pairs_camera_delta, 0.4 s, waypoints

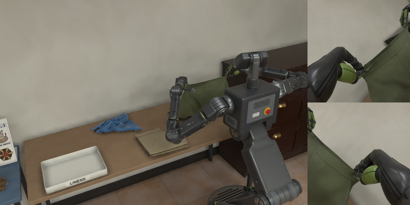R 554 -209 2181, -62 49 61, -65 -76 -6, 0, tips 15 39 125, 22 51 126, 3 48 125, -13 47 122, -28 50 110. L 227 -121 2059, 26 27 93, -15 96 -23, 0, tips 18 -37 124, 21 -50 126, 7 -47 125, -13 -47 121, -28 -49 109. Base. Camera 1166, -6 -89 -45

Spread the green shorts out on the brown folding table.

R: position x=+29 y=+71 z=-27 rotation rx=-1.0 ry=-4.0 rz=-4.0 thumb thumb_x=+4 thumb_y=+34 thumb_z=-18 index index_x=-3 index_y=-22 index_z=-10 middle middle_x=+2 middle_y=-8 middle_z=-4 ring ring_x=+0 ring_y=+0 ring_z=+0 little little_x=+0 little_y=+0 little_z=+0 | L: position x=+29 y=+69 z=-28 rotation rx=-1.3 ry=+3.7 rz=+2.8 thumb thumb_x=+1 thumb_y=-31 thumb_z=-15 index index_x=-2 index_y=+21 index_z=-10 middle middle_x=-3 middle_y=+9 middle_z=-5 little little_x=+0 little_y=+0 little_z=+0 | base forward=+0 left=+0 turn_left=+0.0
